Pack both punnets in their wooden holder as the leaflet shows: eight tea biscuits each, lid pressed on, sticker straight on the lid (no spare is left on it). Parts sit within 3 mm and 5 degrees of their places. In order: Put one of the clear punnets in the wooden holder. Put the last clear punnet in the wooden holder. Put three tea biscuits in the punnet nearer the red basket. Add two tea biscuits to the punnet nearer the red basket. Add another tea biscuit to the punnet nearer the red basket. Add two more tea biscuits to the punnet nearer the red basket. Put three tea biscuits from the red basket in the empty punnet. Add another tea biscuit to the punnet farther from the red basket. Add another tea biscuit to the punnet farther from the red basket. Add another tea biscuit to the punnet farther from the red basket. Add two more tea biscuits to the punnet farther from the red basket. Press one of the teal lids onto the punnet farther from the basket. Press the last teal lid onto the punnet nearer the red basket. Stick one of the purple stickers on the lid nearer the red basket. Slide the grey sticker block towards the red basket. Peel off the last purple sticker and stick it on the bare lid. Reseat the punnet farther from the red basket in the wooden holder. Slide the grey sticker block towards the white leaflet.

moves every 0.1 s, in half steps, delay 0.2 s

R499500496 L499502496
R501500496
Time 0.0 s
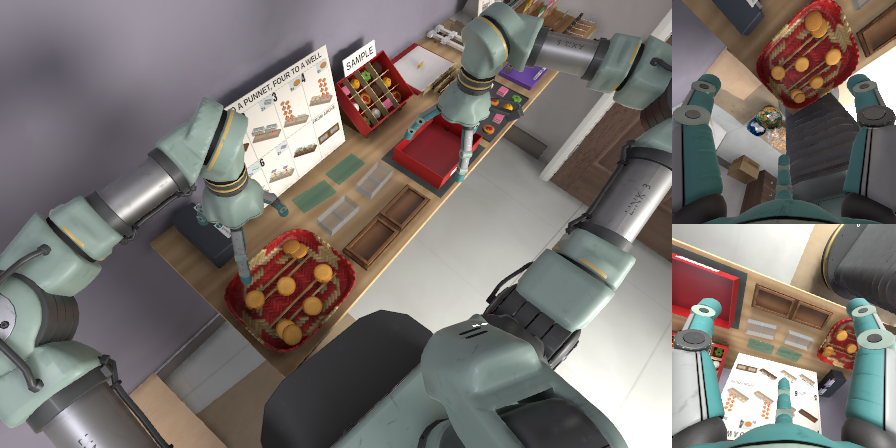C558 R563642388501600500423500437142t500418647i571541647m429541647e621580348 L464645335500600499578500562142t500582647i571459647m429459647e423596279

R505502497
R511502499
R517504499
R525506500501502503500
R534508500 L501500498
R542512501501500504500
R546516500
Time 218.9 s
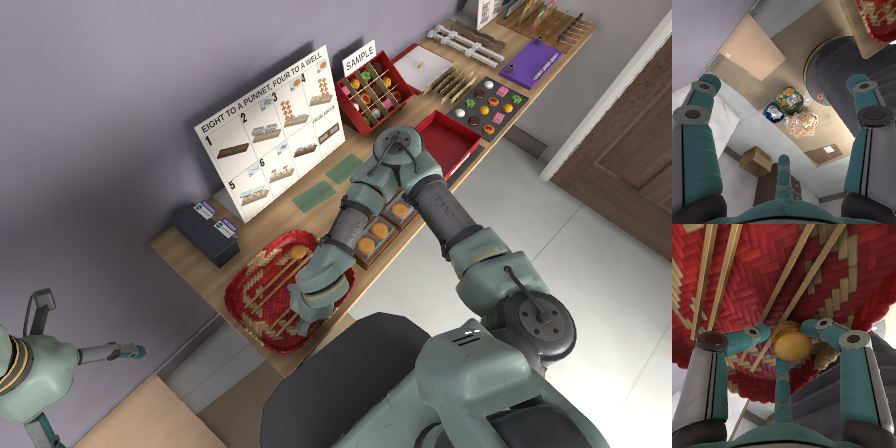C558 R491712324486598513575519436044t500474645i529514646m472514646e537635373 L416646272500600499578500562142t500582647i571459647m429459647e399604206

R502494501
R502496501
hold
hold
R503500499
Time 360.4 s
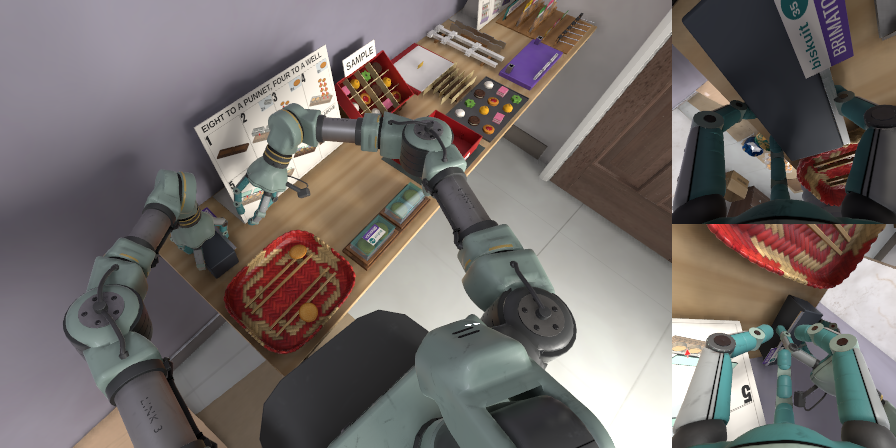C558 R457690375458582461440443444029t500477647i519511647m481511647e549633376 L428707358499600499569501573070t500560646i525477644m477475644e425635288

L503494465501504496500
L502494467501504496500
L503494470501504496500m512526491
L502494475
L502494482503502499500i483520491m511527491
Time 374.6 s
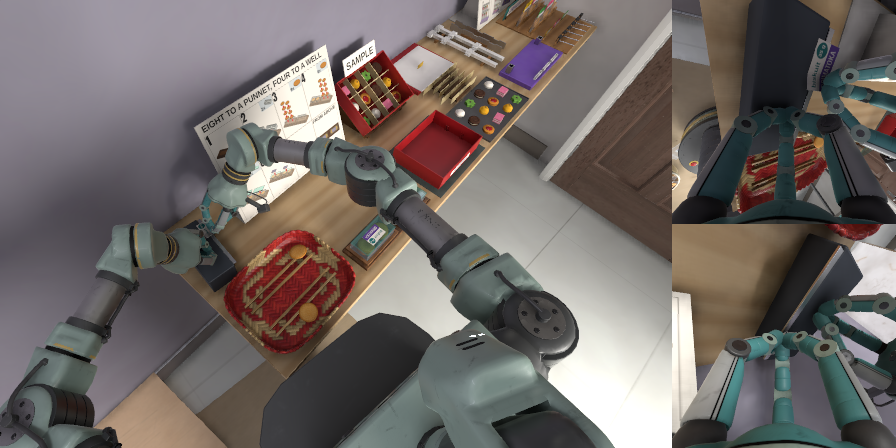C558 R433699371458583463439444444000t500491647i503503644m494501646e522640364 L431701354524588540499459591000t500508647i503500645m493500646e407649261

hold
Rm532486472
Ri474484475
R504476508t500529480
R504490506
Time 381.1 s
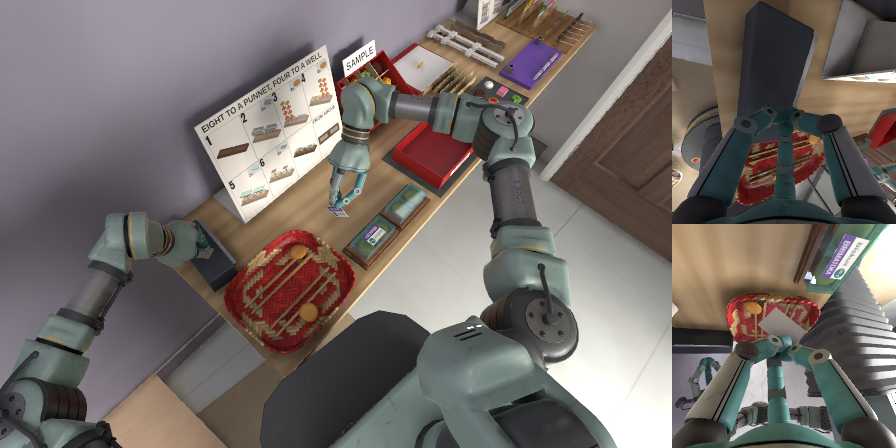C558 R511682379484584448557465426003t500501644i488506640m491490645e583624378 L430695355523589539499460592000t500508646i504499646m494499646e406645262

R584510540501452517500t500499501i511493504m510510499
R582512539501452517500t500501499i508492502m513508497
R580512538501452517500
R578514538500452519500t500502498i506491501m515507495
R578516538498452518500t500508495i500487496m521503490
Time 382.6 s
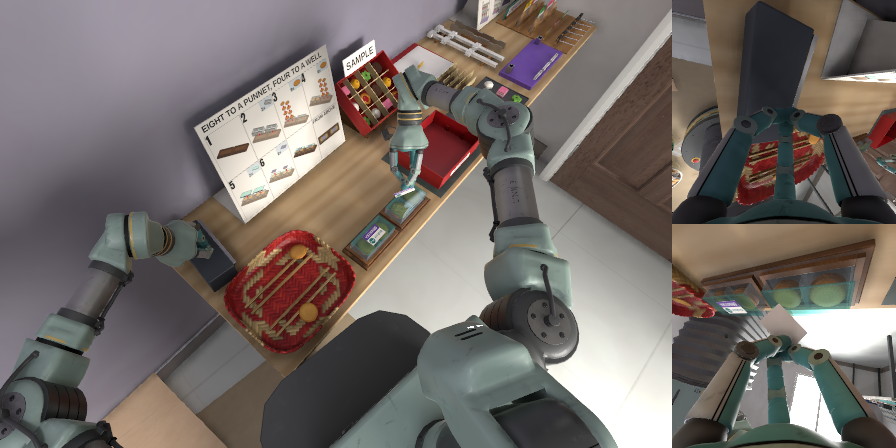C558 R556692403507580440599499511003t500501644i488506640m491490646e583625378 L430695355522589539499460592000t500508646i504499646m494499646e406645262

R520520509494472513500
R515516505494478511500m506512501
R512514502496482507500
R509510499498488506500t500497501i513495505m508511499
R505508497499492504500t500501500i508492503m513508497
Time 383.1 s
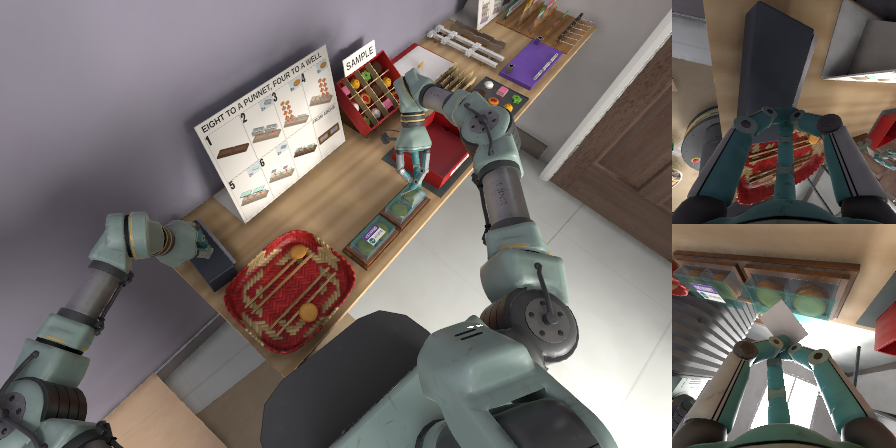C558 R560696406512578439595508529002t500500644i489506640m491490646e578628379 L430695355522589539499460592000t500508646i504499646m494499646e406645262

Rt500504498i505490500m517506494
Rt500507496i501488497m520504491
Rt500501499i508492502m513508497
Rt500502499i507491502m514507496
R502500494t500504498i505490500m516506494
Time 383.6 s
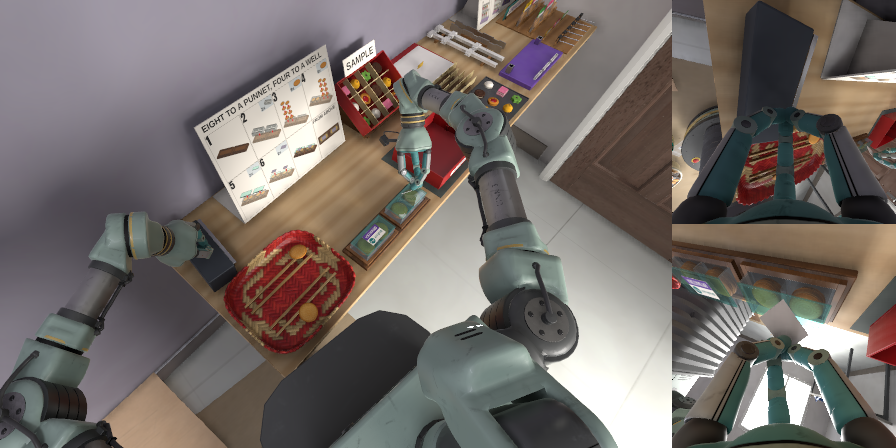C558 R561697406513578439594510532003t500501644i488506640m492489645e577629379 L430695355522589539499460592000t500508646i504499646m494499646e406645262

Rt500504498m516506494
Rt500499500i510493503m511509498
hold
R498500493t500501499i507491502m514507496
R499498491t500507496i500487497m521503491
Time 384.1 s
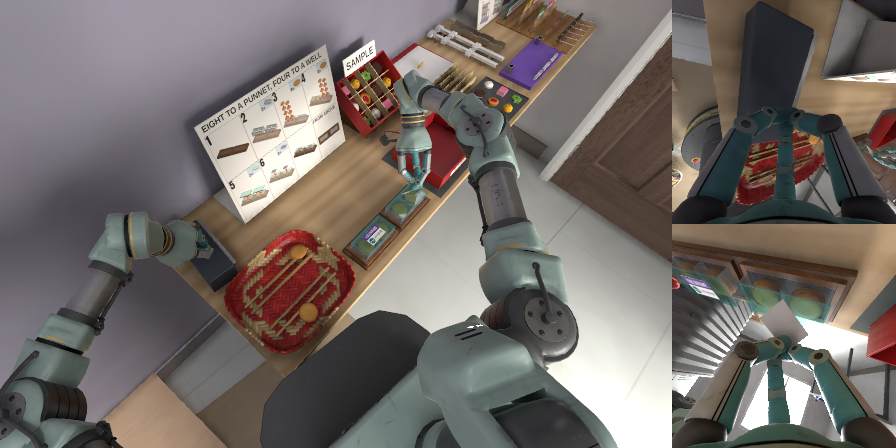C558 R561697406513578439594510532003t500501644i488506640m491490645e577629379 L430695355522589539499460592000t500508646i504499646m494499646e406645262

Rt500508495i499487496m522503490
R499498491t500505497i503489499m518505493
Rt500502499i506491502m514507496
R500500494i506490501m515507495
Rt500499500i510493503m511509498
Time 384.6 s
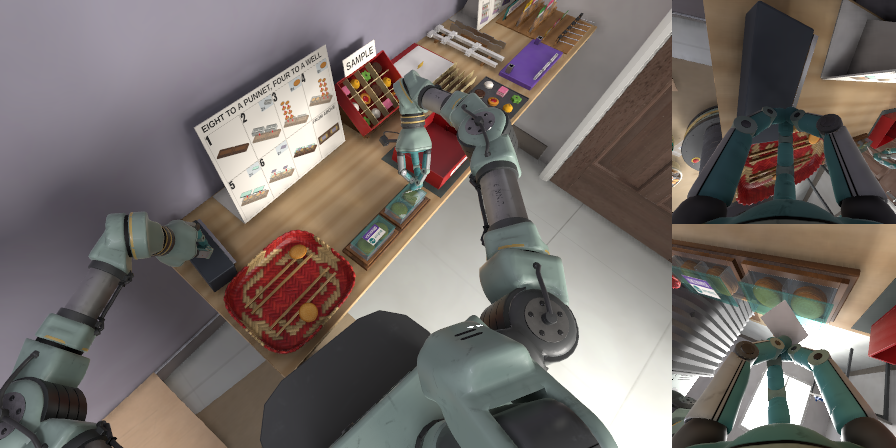C558 R561696406513578439594510532003t500502644i488506640m492489644e577628379 L430695355522589539499460592000t500508646i504499646m494499646e406645262

Rt500495503i516496507m505513502
hold
Rt500499500i510493504m511509498
Rt500495502i515495506m506512501
Rt500496502i514495506m507511501
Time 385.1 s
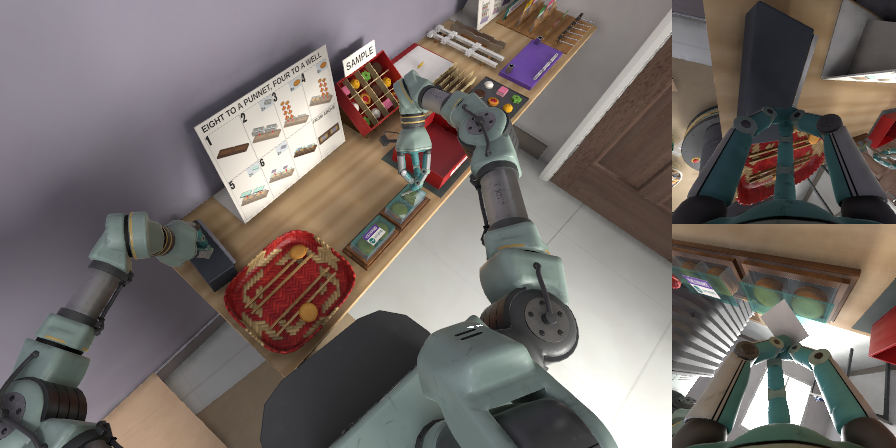C558 R561696405513578439594510532002t500501644i489507640m491490645e578628379 L430695355522589539499460592000t500508646i504499646m494499646e406645262

R500498494t500504498i504489500m517506494
R500496494t500505497i504489499m518505493
R502494494t500500499i508492503m512508497
R502494494i509492503m511509498
R502492494t500504498i504489500m517506494
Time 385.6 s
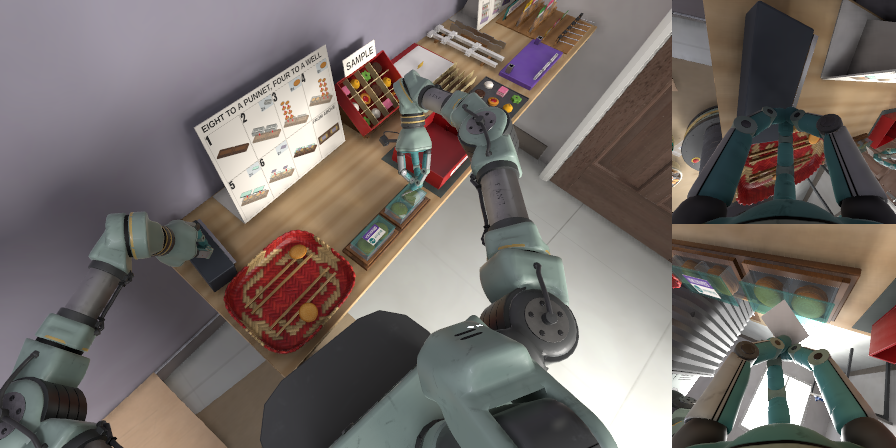C558 R561696405513578439594510532003t500501644i488506640m492489645e578628379 L430695355522589539499460592000t500508646i504499646m494499646e406645262

R500492494t500508495i500487496m522503490
R499492496t500506497i502488498m520504492
R499492496t500501499i508491502m513508496
R499494496t500502499i507491501m514507496
R500492494t500501499i508491502m513508496
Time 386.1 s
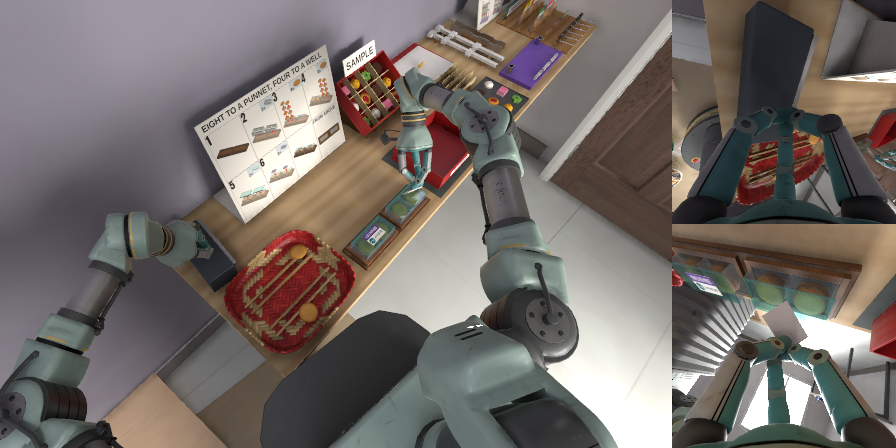C558 R561695405513578439594510532003t500501644i488506640m492489645e578627379 L430695355522589539499460592000t500508646i504499646m494499646e406645262

R500494494t500502498i506491501m515507495
R502494494t500501499i507491502m514508496
R501494496t500506497i502488498m519504492
Rt500509494i498486494m523502488
Rt500507496i501488497m520504491
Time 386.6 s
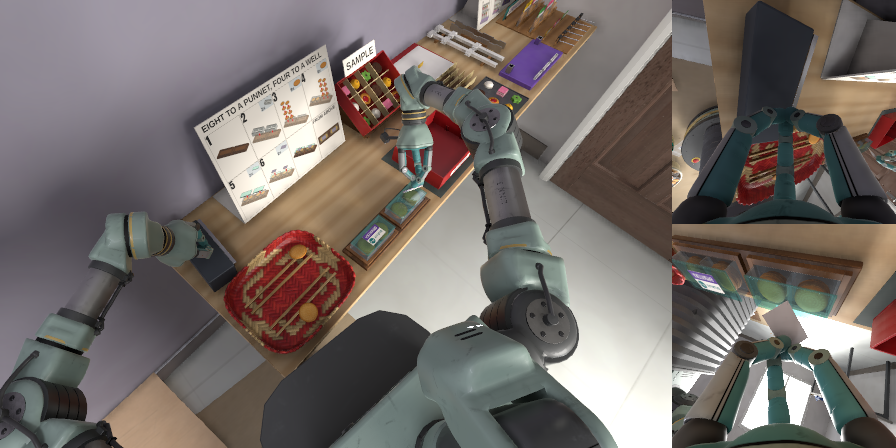C558 R561693405513578439594510532003t500501644i488506640m492489645e579626379 L430695355522589539499460592000t500508646i504499646m494499646e406645262

Rt500504498i504489500m517505494
Rt500506497i502488498m520504492
Rt500502498i506490501m515507495
Rt500494503i516496507m505513502
hold
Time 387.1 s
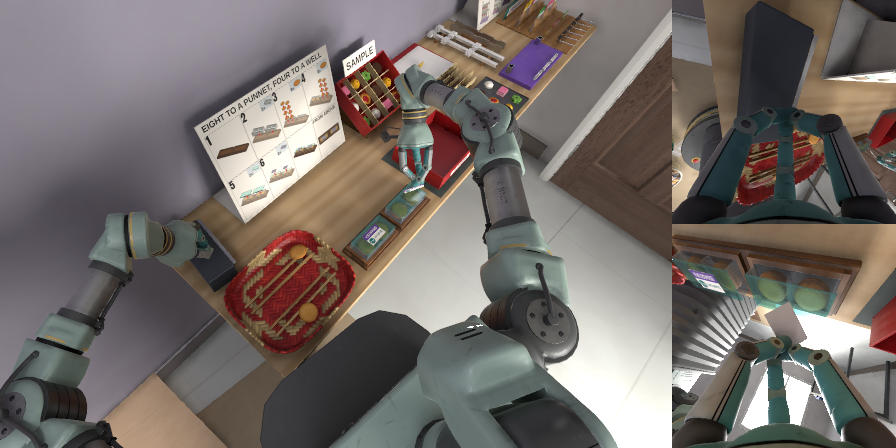C558 R561693406513578439594510532003t500502644i488506640m492489645e578626379 L430695355522589539499460592000t500508646i504499646m494499646e406645262

R500500494
hold
Rm506512501
Rt500497501i512494505m509510499 L501500496
R500496494499500502500t500499500i510493504m511509498 L502498494499500497500
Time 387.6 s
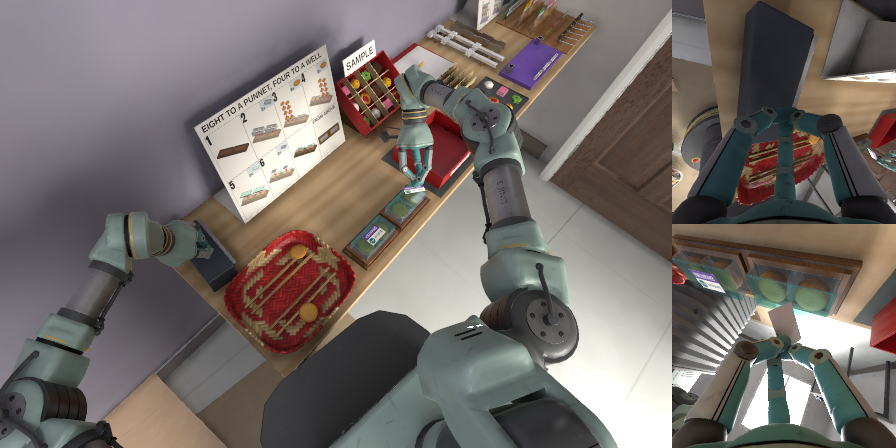C558 R561693405513578439594510532002t500501645i489506640m491490646e579626379 L430695355522589539499460592000t500508646i504499646m494499646e406645262

R498492493t500501499i507491502m514508496 L502494494499500496500t500476485i472516476m531515475
R496484492496500505500t500505497i503489499m518505493 L502488492499502491500t500475483i470517473m532516472
R493474489493500508500i502488498m519505492 L505482491496502486500t500478486i473515478m529514477
R492466487490500512500t500505497 L506476487495504482500t500475483i470517473m532516472
R488458484489500515500i504489499m518505493 L509470484495504477500
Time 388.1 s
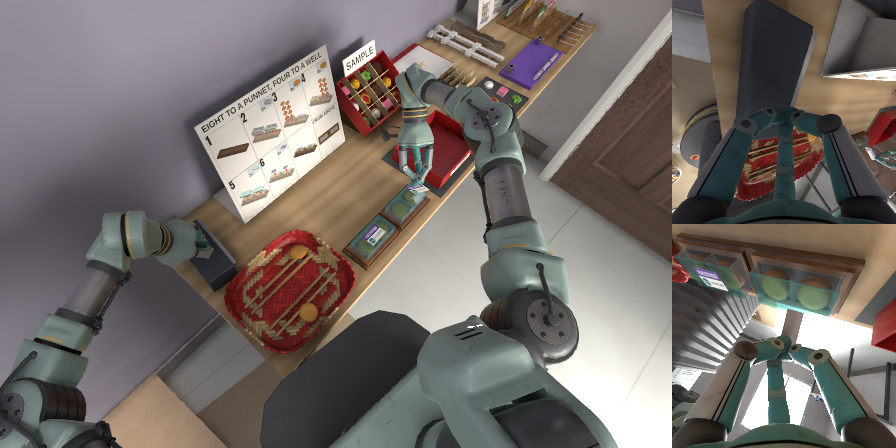C558 R560690405511577437594513532003t500501644i488506640m492489645e579625379 L431693354526589538498461592000t500508646i504498646m494499647e406644261

R481454479486500517500i503489499 L510464482495504471500t500483490i479511484m523511483
R471452472486500517500 L514460481493504468500t500496497i496502496m507501495
R461458464485500514500t500504498i504489500m517506494 L523460482491504468500t500503500i505496500m497496500
R451464457487498508500t500503499i506490501m515507495 L528464484491506468500t500504500i506496500m496495500
R444474451489500503500t500501500i508492503m513508497 L532472485491506468500
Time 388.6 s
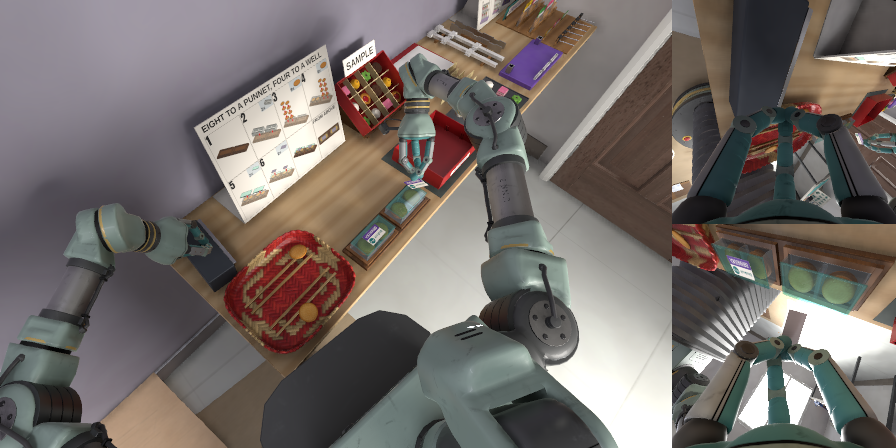C558 R556683402504573432592524531003t500502644i488506640m492489645e579622378 L433687352541585534494465594000t500509647i505498646m493498647e405643261

R437480446490498497500t500496502i513495506m507511501 L533480489493506468500t500503500i504498501m497498500
R434486443491500495500t500494503i515496507m505512502 L532488491492504466500m498499500
R432490443494500494500t500495502e485506501 L534490492492504466500t500502500i502499500m498499500
R434492443494500494500m506512501 L538494491492506466500
R434492443493500496500 L544494493492506466500t500502500i502499500m498499500
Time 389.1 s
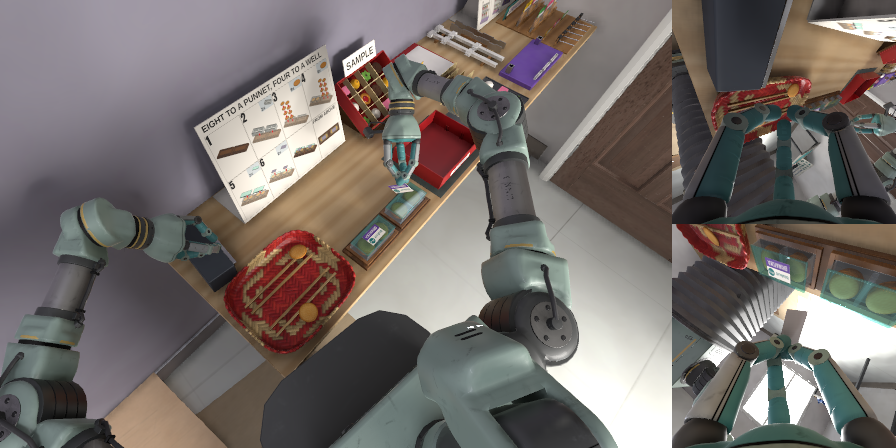C558 R545678393504568426592527530002t500501645i489506641m491490646e578619378 L440682349560575528490472596009t500513646i511494647m489494647e406644262

R434490443493500496500t500497501i513495505m508511500 L549494492492506466500t500501500
R435492441493500496500t500499500i511493503m510510498 L549494492492504466500t500502500i502499500m498499500
R435492441494498494500t500500499i509492502m512508497 L551494493493506464500t500501500
R435492441494498494500t500506497i502488498m519505492 L548494494493506464500t500502500i502499500
R434492443494500494500t500512492i495484492m526500485 L551496493490506465500m499499500
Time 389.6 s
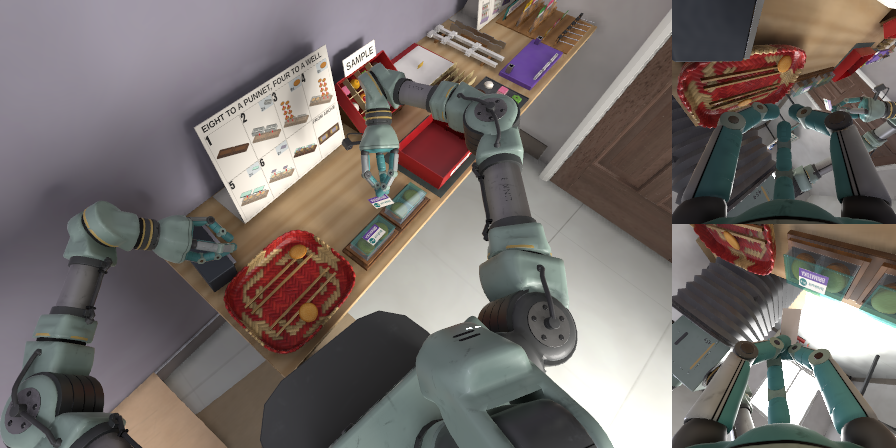C558 R531676382507564423593524529002t500501644i489506640m491490645e575621378 L450680348578559521488481597015t500516646i513493646m487492647e409651265

R434494443493500496500t500512492i495484491m527500484 L550494495490504465500t500502500i502499500m498499500
R434494443493500496500t500507496i501487497m520503491 L552494494492504466500i501499500
R434494445493500496500t500507495i500487496m521503490 L551494493492504466500t500502500i501499500m498499500
R434492445494500494500t500507496i501487497m520503491 L551494493493506464500i501499500
R435492446494500494500t500499500i509491503m512508497 L549496492492506466500i502499500
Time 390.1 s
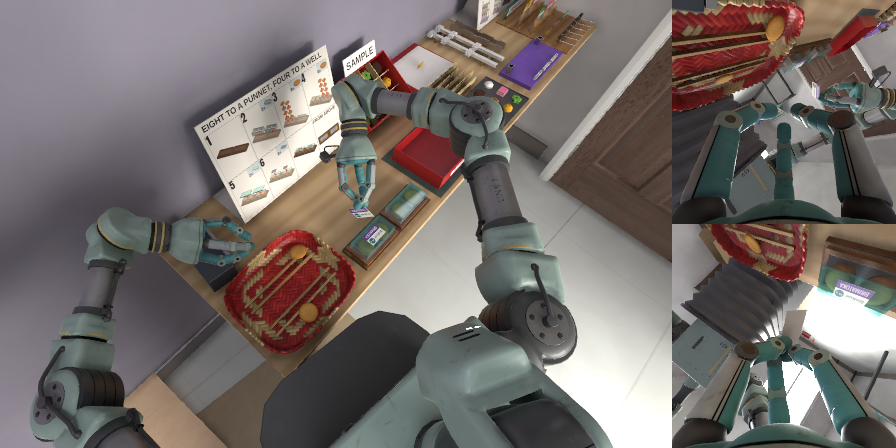C558 R517674371510560420593522528004t500502643i487506639m492489644e568623379 L460678348591540515488490599020t500518646i515491646m485491647e413658268

R435492446494500494500t500494503i516496507m504513502 L546498494491506468500t500501500i501499500m499499500
R435492446493500496500t500494503i516496507 L544498495493504470500t500501500i501499500
R439496447493500496500 L535496495493504475500
R442496450495500496500m506512501 L530498493496502480500
R449496454495500496500t500496502i513495506m508511500 L523498495498502487500
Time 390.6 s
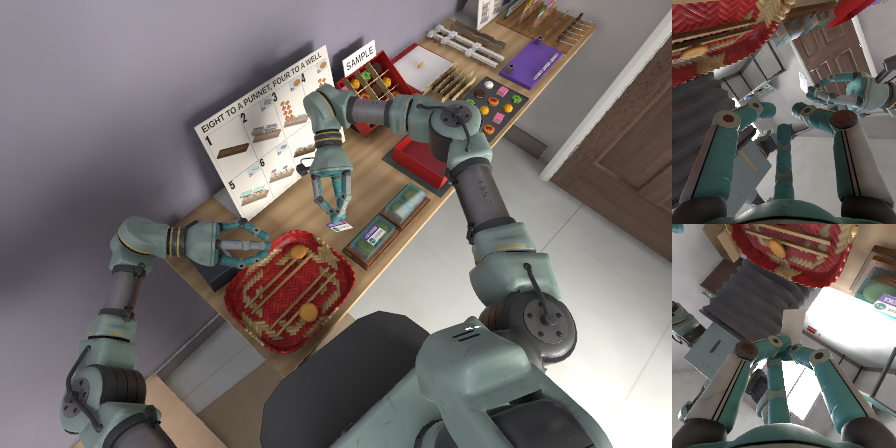C558 R505672361513555418594519528003t500501644i489507640m490490646e559625378 L469677347597520510490498599023t500519646i517490646m483490647e418665270

R454496460495500496500t500503498i505490500m517505494 L516500495499500491500
R463496465t500506496i501488498m520504491
R471496472497500497500t500507495i500487497m521503490
R480498479t500508495i499486496m523502489
R486500485t500508495i499486495m523502489
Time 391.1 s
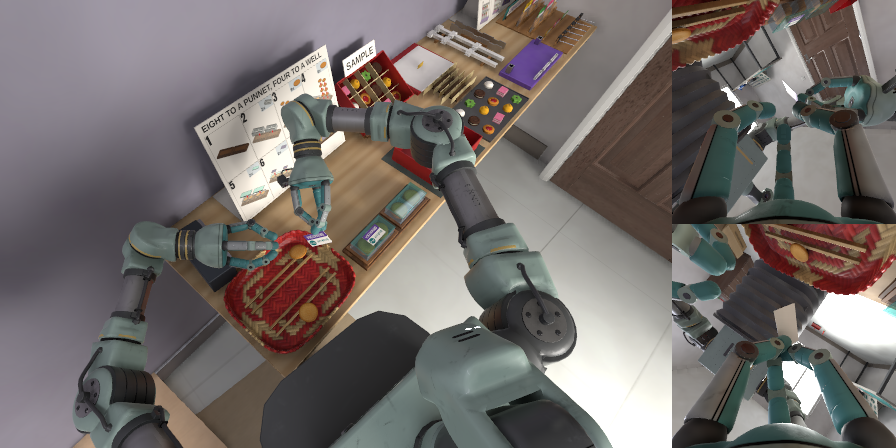C558 R496671354515553416594518528003t500502644i488506639m492490644e551627377 L472676346599514509491500600023t500520646i517490646m483490647e420667270

Ri500487496m522503490
Rt500505497i503489499m518505493
Rt500503499i506490501m516506495
Rt500499500i509492503m512509497
Rt500494503i516496507m505512502
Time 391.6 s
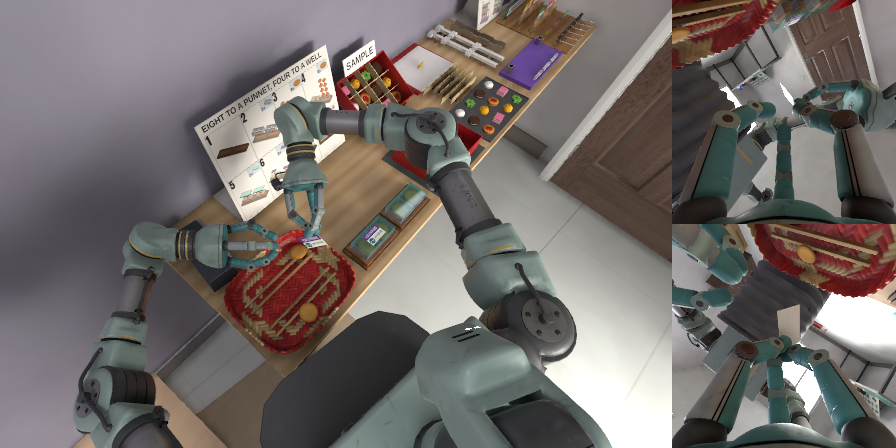C558 R494671353515552416595517527003t500502644i488506640m492490645e550628377 L472676346599514509491500600023t500520646i517490646m483490647e420667270

hold
Rt500497502i513494506m508511500
hold
Ri512494505
R503502499t500497501
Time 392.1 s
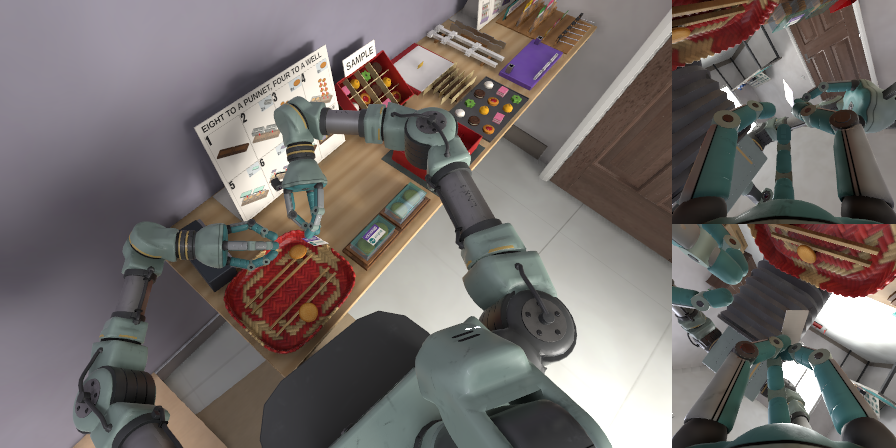C558 R494671353515552416595517527002t500501645i489506640m491490646e550628377 L472676346599514509491500600023t500520646i517490646m483490647e420667270

hold
Rt500499500i510493503m511509498
Rt500503498i505490500m516506494
Rt500505497i503489499m519505493
Rt500507495i500487496m522503490
